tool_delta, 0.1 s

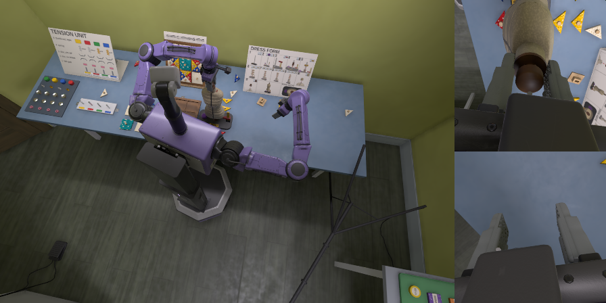R 275 1087 651, -26 94 22, 64 0 77, 57. L -87 967 738, 0 100 0, 37 0 93, 36. Base. Camera 1331, -1 93 36, 100 1 0

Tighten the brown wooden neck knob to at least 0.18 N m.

R500500500 L500500500500500532465 B500500500
